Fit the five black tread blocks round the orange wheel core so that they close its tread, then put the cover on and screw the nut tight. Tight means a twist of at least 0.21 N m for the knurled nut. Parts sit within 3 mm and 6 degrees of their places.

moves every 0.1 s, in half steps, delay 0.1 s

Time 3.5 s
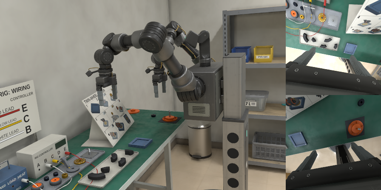C513 R512605681500600500543500590110e540513736 L446588592500600500544500590110e503514564

hold
R500496500 L500496500
R500490500e500490500 L500488500e500490500
R500478500e500478500 L500478500e500478500
R500466500e498464500 L500466500e500464498
R502456500e500456500 L502456500e500456500
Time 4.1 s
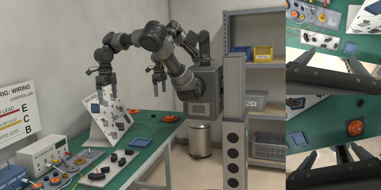C513 R512603681500600500544500590110e541512736 L445585592500600500544500590110e503512564

R502446500e504450501 L502446500e502450502
R502444502e506450501 L502444500e503450505
R500446502e504452501 L500446502e501450504
R500448500e502452500 L500448502e502452502
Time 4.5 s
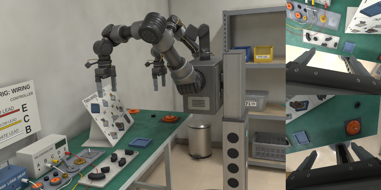C513 R512594681500600500544500590110e541503736 L446576592500600500544500590110e504503564

R500454500e498454500 L500454500e498454500
R500454500e500452500 L500454500e500452500
R500454500e500452500 L500454500e500452500
R500454500e500454500 L500454500e500454500
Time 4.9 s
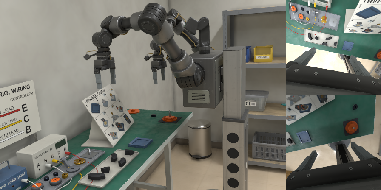C513 R512584681500600500544500590110e541494736 L446567592500600500544500590110e504494564

R500452500e500454500 L502452500e500454500
R500454500e498454500 L502454500e500454498
R500452500e500452500 L500452500e500452500
R502452500e500452500 L500452500e500452500
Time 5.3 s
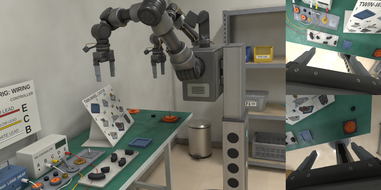C513 R512575681500600500544500590110e541485736 L446558592500600500544500590110e504485565

R502452500e500452500 L500452500e500452500
R500454500e500452500 L502452500e500452500
R500454500e498454500 L500454500e498454498
R500454500e500454500 L500454500e500454500
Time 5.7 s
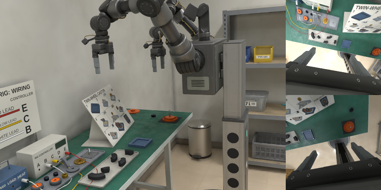C513 R512566681500600500544500590110e541476736 L446549592500600500544500590110e504476565

R500454500e500454500 L500454500e500454500
R500454502e500454500 L500454502e500454500
R502452502e500452500 L502452502e500452500
R502456500e498454500 L502456500e498454498
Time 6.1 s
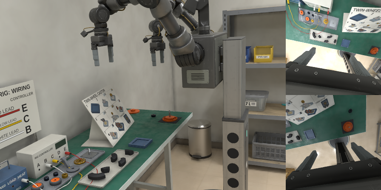C513 R512557681500600500544500590110e541467736 L446540592500600500544500590110e504467564

R500464500e494458499 L500464500e497458494
R500476500e492470499 L500476500e495470493
hold
hold
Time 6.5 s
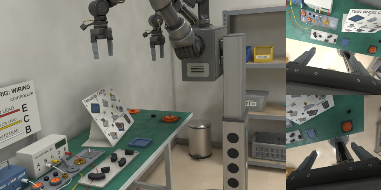C513 R512550681500600500544500590110e540459736 L446533592500600500544500590110e503459564

L500498500
hold
hold
hold
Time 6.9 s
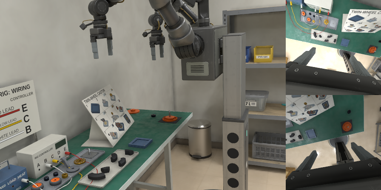C513 R512550681500600500544500590110e540459736 L446533592500600500544500590110e503459563

B496500498
B485500490
B469501479
L510494499 B456501471
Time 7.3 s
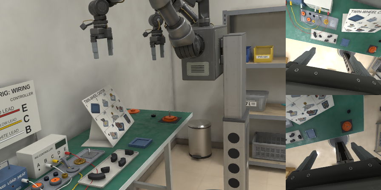C513 R513550681500600500544500590110e543458735 L446533592500600500544500590110e504459563

B452501470
B457501473
L500500500 B470501480
L486506502
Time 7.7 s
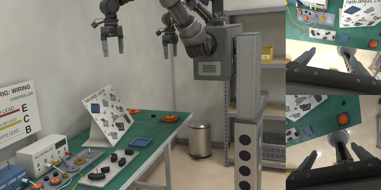C513 R534550678499600500551500586110e565458730 L459532595500600500552500586110e512459562

hold
hold
hold
hold
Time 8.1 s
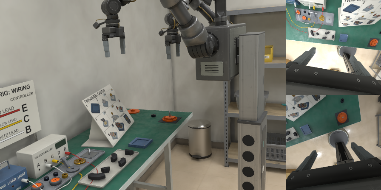C513 R534550678500600500553500585110e569458729 L458533596500600500553500585110e514459562

hold
hold
hold
hold
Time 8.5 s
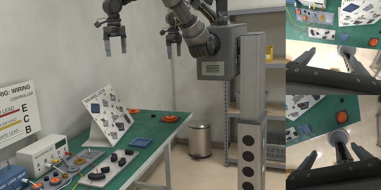C513 R536550677500600500553500585110e569458729 L461532595500600500553500585110e514459562

hold
hold
R503498523500506500500
R495498548500514500500
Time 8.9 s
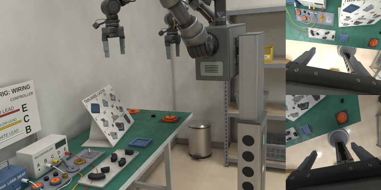C513 R535550677500600500553500585110e569458729 L459533596500600500553500585110e514459562

R485500583500524500500
R479502606500530500500
R482502619500534500500
R489500624500536500500
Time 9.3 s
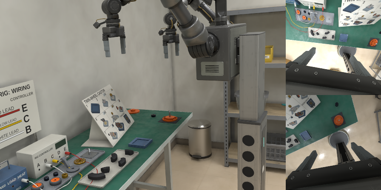C513 R533550690500600500563500577110e571459739 L459533596500600500553500585110e514459562

R500498621500536500500
R503498622502536500500
R507500622502536500500e549506569
R509500622502536500500
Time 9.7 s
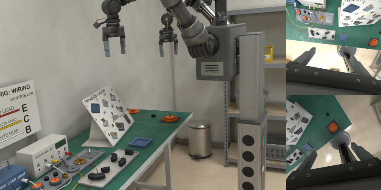C513 R531550713500600500580500560110e578462755 L460532596500600500553500585110e514459562

R518500622500536500500
R526500621500536500500
R534502618500536500500
R539500616502536500500e565512553
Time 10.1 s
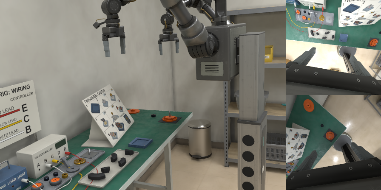C513 R534550737500600499592500540110e588464768 L459533596500600500553500585110e514459562

R543500615502536500500
R547498611502536500500
R558498609500536500500
R566498606500538500500e579516541
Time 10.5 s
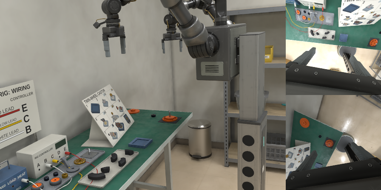C513 R542550759500600500599500517110e601467779 L459532596500600500553500585110e514459562

R575498603502536500500
R579500598502536498500
R586500593502536498500
R587500587500536498500
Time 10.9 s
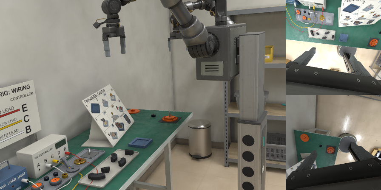C513 R556550779500600500600500493110e617471787 L460532596500600500553500585110e514459562

R586498582500534500500e584524520
R580498578502532500500
R565498559502526500500
R547498543502520498500
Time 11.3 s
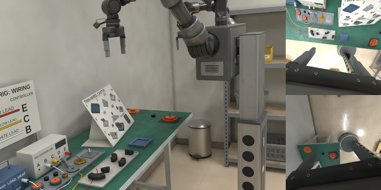C513 R572550795499600499595500470110e634476791 L459532596500600500553500585110e514459562

R523498521
hold
hold
R500500500500500500500
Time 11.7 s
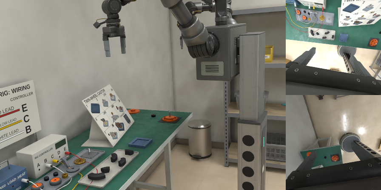C513 R578550800500600500592500462110e639478793 L460532596500600500553500585110e514459562

hold
hold
R500498500 L500500500
L499504496500502500500
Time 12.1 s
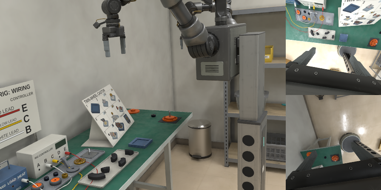C513 R578550800500600500592500462110e639479793 L460532596500600500553500585110e514459562

L494512487500504502500
L491520477500508502500
L488528466502512502500e503512478
L488536458501516504500
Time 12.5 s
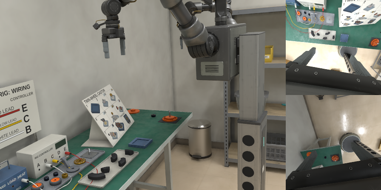C513 R578550800500600500592500462110e639478793 L459534594499600500555501584110e513460560

L487548450501520504500e507520467
R500500500 L488558444499522506500
L486570438501526506500e504528458
L489580436501532506500
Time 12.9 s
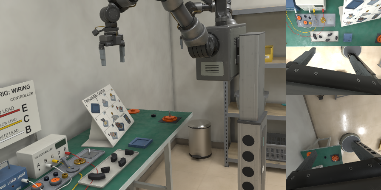C513 R578550800500600500592500462110e639479792 L456543585497600501565501576110e514464554

L493592436499542508500e502536454
L496598443497552510500e500538458
L496596455494564511500e498532467
L496588469492570513500
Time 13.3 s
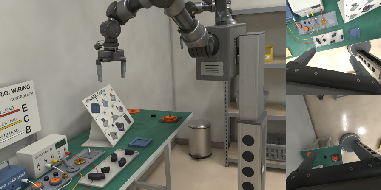C513 R578550800500600500592500462110e639478793 L454560573493600502582505557110e514471546

L497582477490576515500e492526483
L500576484488578514500
L504576486486582514500e491518493
L508576487484580514500e491522489
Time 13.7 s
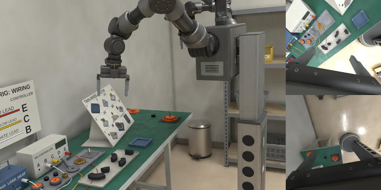C513 R578550800500600500592500462110e639478793 L454576568485599502598515511110e513476541

L520586474486572516500
L532594458494534511500
L539592449508480503500e524582429
L541588453519438495500e526596427
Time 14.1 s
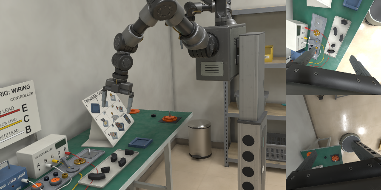C513 R578550801500600500592500462110e639479792 L457592564477597502592522467110e512483536

L538584475524424489500e521606434
L537586495522424485500e509606451
L534586517521428481500e497608465
L530582532517436480500e485606480
